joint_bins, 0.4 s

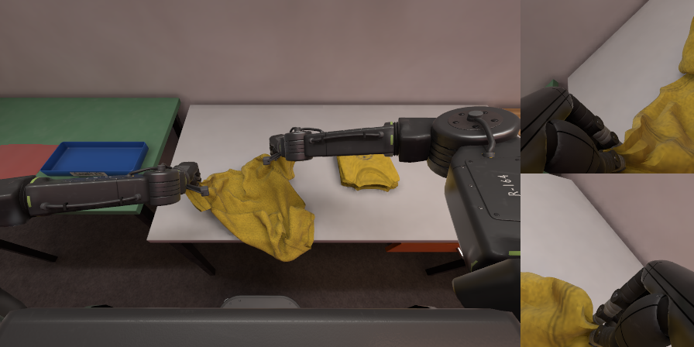R joints 85 28 -113 96 33 -48 83, 576 -47 925, 11 3 -99, 95 28 11, 0, tips 12 30 105, 18 43 106, 4 43 107, -11 39 102, -23 40 92. L joints 71 59 -103 126 18 -67 91, 468 196 926, 11 0 -99, -99 -3 -11, 0, tips 13 -32 104, 19 -41 105, 3 -40 105, -10 -39 102, -23 -40 92. Torso joints 794. Base. Head 0 54. Camera 127 1 1454, 58 0 -81, 0 -100 0

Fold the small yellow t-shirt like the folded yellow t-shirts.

138 149 134 162 103 113 144 0 128 128 128 128 128 128 128 128 128 128 128 128 128 128 128 136 143 137 147 118 132 122 0 128 128 128 128 128 128 128 129 127 128 128 128 128 128 128 127 128 128 128 128 128
